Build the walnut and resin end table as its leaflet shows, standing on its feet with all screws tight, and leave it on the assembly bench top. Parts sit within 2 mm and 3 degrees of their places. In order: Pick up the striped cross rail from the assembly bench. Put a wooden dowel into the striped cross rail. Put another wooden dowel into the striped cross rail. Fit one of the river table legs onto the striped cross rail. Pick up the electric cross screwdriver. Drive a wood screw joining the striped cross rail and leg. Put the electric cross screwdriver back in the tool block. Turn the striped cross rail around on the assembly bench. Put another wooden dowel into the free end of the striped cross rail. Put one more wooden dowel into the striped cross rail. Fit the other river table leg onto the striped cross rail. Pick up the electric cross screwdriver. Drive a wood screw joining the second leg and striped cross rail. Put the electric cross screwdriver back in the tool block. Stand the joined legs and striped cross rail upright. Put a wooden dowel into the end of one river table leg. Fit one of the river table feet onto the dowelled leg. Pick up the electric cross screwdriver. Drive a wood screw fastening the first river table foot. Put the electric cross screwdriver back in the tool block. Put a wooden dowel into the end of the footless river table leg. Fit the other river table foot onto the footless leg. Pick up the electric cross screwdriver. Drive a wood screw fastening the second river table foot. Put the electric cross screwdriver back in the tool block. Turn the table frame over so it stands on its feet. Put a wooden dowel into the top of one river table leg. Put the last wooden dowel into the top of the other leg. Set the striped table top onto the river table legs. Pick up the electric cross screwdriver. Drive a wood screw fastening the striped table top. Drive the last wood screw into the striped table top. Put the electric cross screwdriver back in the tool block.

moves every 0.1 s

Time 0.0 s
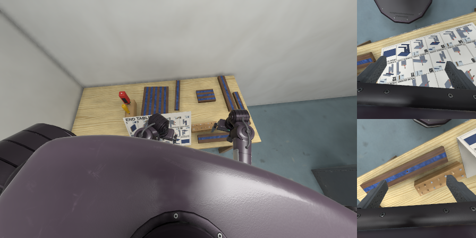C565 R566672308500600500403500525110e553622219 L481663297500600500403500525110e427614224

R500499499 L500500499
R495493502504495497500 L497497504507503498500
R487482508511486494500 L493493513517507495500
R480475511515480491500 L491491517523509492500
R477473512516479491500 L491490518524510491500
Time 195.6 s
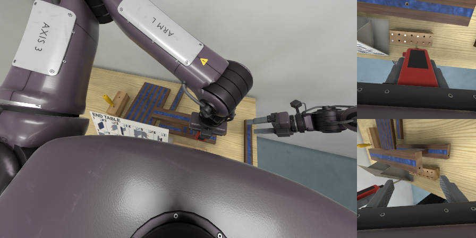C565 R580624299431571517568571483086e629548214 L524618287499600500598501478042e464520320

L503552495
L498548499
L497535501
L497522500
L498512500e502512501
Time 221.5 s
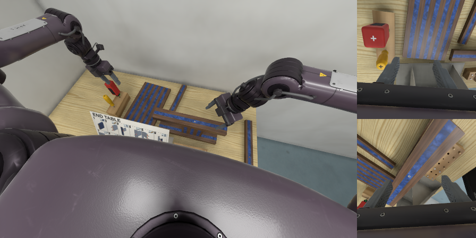C565 R536624311471595508533518407092e620539262 L413630364522597495595478476062e388542298

R448497514488532487500e435488574 L554494459495501483500e486503480
R448497513490532486500e426492564 L555492459495501482500
R450499511492531486500e421493551 L555492459495500482500
R457506508494526489500e426493535 L555492459495500482500
R468514505496520492500e441490520 L554491459495500483500
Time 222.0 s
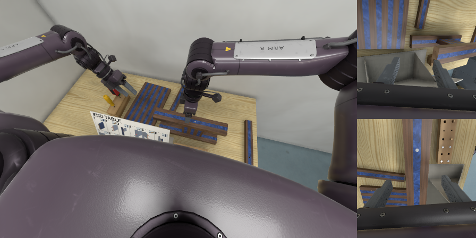C565 R510625317498600500480500402092e582534293 L442626343551585487582447479062e381546285

R485520502498511496500e462496510 L551491462495500484500
R497521500e482505505 L546492466496500485500
R502514499e494505502 L537494473497500488500
Re497502501 L527495480497500491500
L514497488
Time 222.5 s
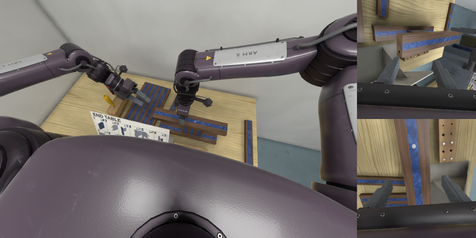C565 R508633318500600500474500403092e572534296 L461623329567572482569430483062e377548279

L504499495
L501500498500500499500
hold
hold
hold
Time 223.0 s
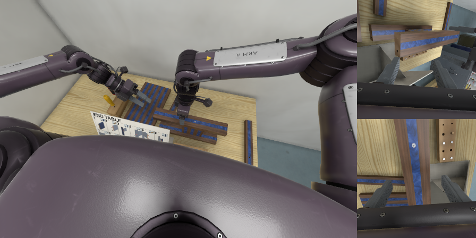C565 R508633318500600500474500403092e572534296 L462623329568571482569429483062e377548279

hold
hold
L501500499
hold
L501499499
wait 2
R501509499
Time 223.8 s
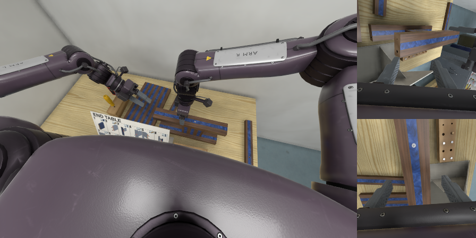C565 R508633318500600500474500403092e572534296 L462623329568571482569429483062e377548279

R501519499
R501525499
R501528499
R501527498500500500500
R501523498
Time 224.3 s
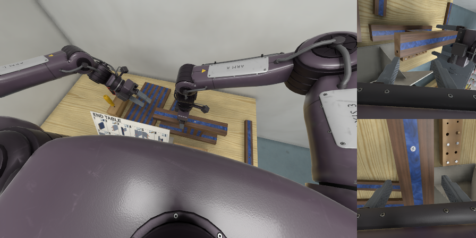C565 R508646318500600499474499403092e570542297 L462623329568571482569429483062e377548279

R500518498
R501513499
R501507499
hold
hold
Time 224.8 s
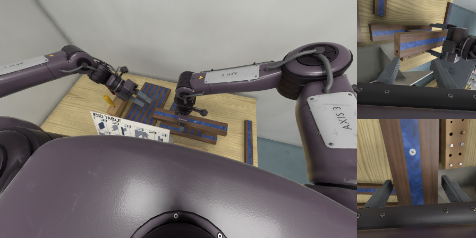C565 R508653318500600499475499403092e569546298 L462623329568571482569429483062e377548279

R501499498500500500460
R501499498500500500460
R501499499500500500460
R501499499500500500460
R500499499500500500460
R500499499501500500460
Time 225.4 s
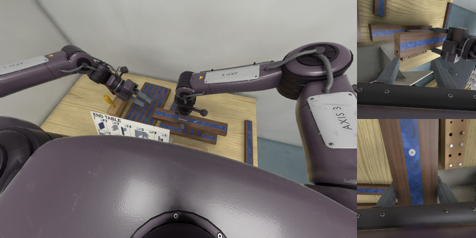C565 R508653318500600499475499403064e569546298 L462623329568571482569429483062e377548279

R500499499500500500490
R500499499500500500490
R500499499501500500490
hold
hold
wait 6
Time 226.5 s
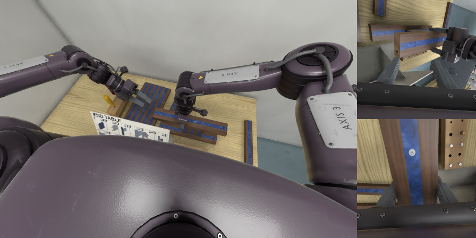C565 R508653318500600499475499403064e569546298 L462623329568571482569429483062e377548279

R500488499
R500477499e501483499
R501469500e501480499
R502466498e501483498
R502471497e499485498
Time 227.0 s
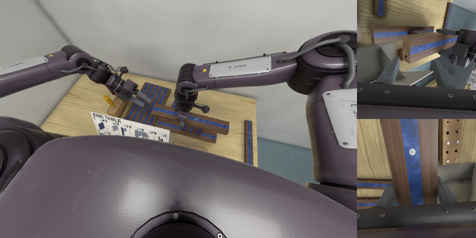C565 R507642318499600500474499403064e572540296 L462623329568571482569429483062e377548278

R502478498e497489499
R501486500e497493500
R501494499e494498501
Re495500501
hold
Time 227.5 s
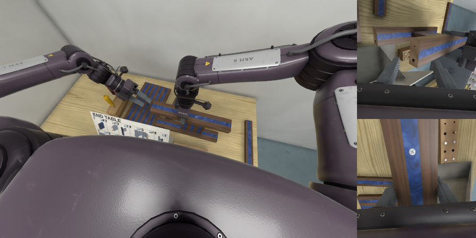C565 R508637318499600500475500403064e572537296 L462623329568571482569429483062e377548278

R501496498499500498500
hold
B501500499
B502500497
B502500496
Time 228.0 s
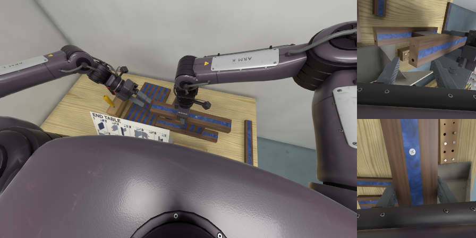C565 R508637318500600499475499403064e572537296 L462623329568571482569429483062e377548278

hold
hold
B500499499
B501499498
B501500497
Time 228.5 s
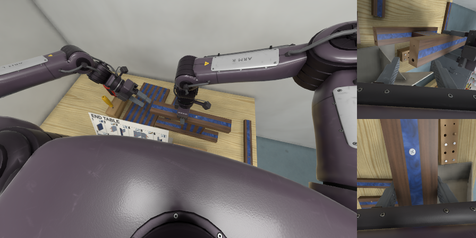C565 R508637318500600499475499403064e572537296 L462623329568571482569429483062e377548278

B502500497
R502496499500500498500 B502500497
B502499496
B502499495
B503499495
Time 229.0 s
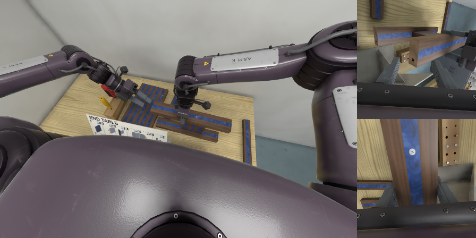C565 R508637318500600499475499403064e572537296 L462623329568571482569429483062e377548278

B503500495
B503500494
B503499493
B504499493
B504499493
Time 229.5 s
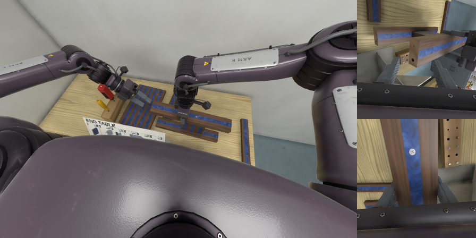C565 R508637318500600499475499403064e572537296 L462623329568571482569429483062e377548278

B504499493
B504499492
B504499492
B504499492
B504499492
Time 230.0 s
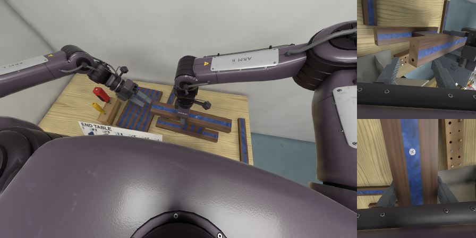C565 R508637318500600499475499403064e571537296 L462623329568571482569429483062e377548278

B505499491
B505499491
B505499491
B504499491
B504499491
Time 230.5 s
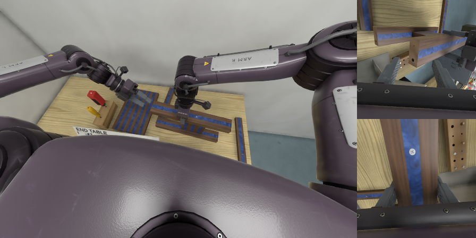C565 R508637318500600499475499403064e571537296 L462623329568571482569429483062e377548278

B504498491
B505498492
B505499492
B504499492
B504499492
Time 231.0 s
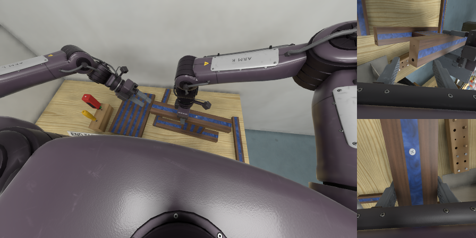C565 R508637318500600499475499403064e571537296 L462623329568571482569429483062e377548278

B504499492
B504499492
B504499493
B504499493
B503500493
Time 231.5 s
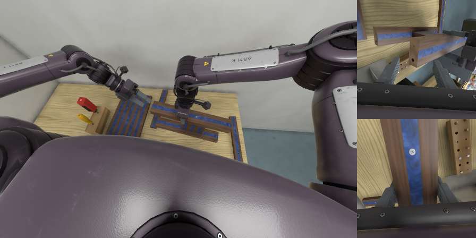C565 R508637318500600499475499403064e571537296 L462623329568571482569429483062e377548278

B503500494
B503499495
B503499495
B502499495
B502500496
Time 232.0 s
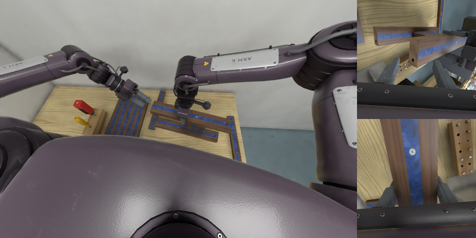C565 R508637318500600499475499403064e572537296 L462623329568571482569429483062e377548278

B502500497
B501500497
hold
B501499498
R501495498
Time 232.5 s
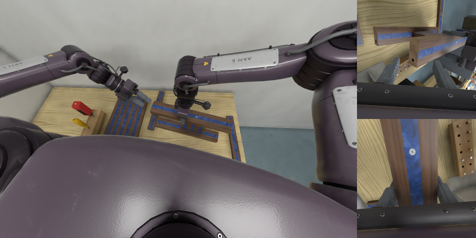C565 R508637318500600499475499403064e572537296 L462623329568571482569429483062e377548278

hold
B502500495
B507499486
B510498481
B508498486
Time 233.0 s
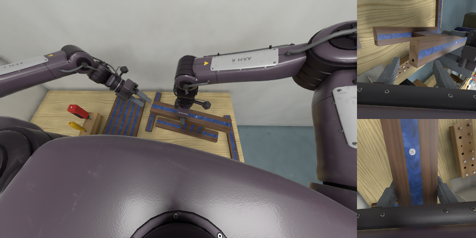C565 R508637318500600499475499403064e572537297 L462623329568571482569429483062e378548279

hold
hold
hold
hold
hold
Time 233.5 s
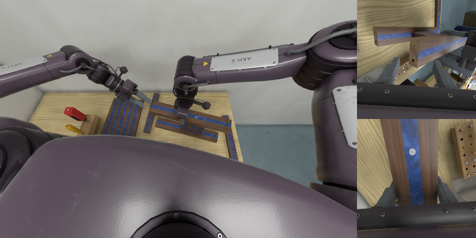C565 R508637318500600500475500403064e572537297 L462623329568571482569429483062e377548278

hold
hold
hold
hold
hold
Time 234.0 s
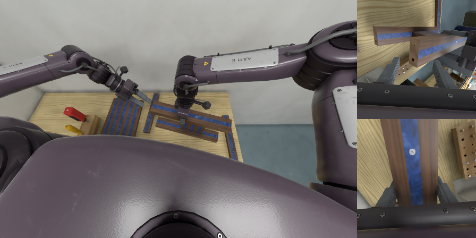C565 R508637318500600499474499403064e571537296 L462623329568571482569429483062e377548278

R495487492 L498497495491494497530
R491478487 L496495492481487494500
R486472482e493484499 L494494490474482492500
R485470479e488475497 L493493489471480491500
R485471479e487476497 L492493490469482492500
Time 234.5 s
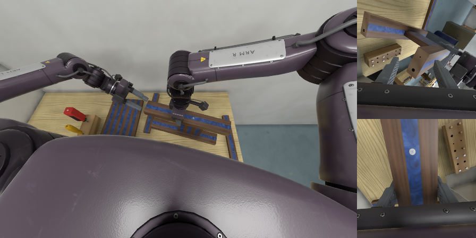C565 R502628311500600499474499403064e569530295 L459621326581555478559424526072e376549274

R487474483e489484498 L491493489467484492500
R491479487e490483497 L492492490466486492500
R494483490e490480495 L492493490466487492500
R498489494501500498500e492485496 L492492491465490492500
Re495493498 L491492490464492493500
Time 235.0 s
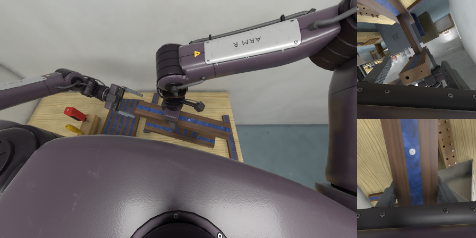C565 R497619305500600500474500403064e565522294 L454617321593525474535454581092e375550272

L492493490466494493500
L492494491470496494500
L494495493476497495500
L496496494483498496500
L498497495491499498500
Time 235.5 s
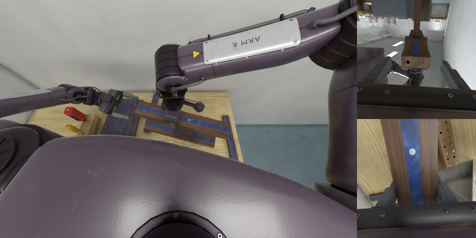C565 R497619305501600500474500403064e565522294 L450615318597501474526497597092e375550271

hold
hold
L500498498500500500500
hold
R502496498
R503496498
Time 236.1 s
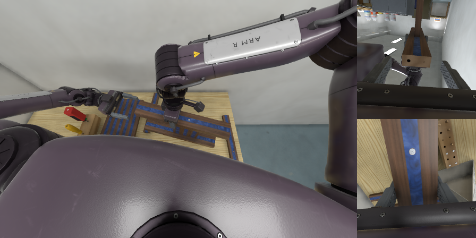C565 R497619305501600500474500403064e565522294 L450615318597500475525500597092e375550271

hold
hold
hold
L508494496501500502500
L517491494501500503500
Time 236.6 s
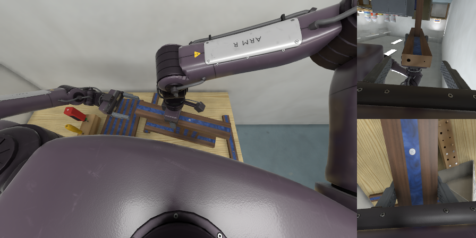C565 R497619305501600500474500403064e565522294 L453613317597502475525500597092e375550270

L523492492501500503500
L526495491501500502500
L525498492
L521500493
L516500494
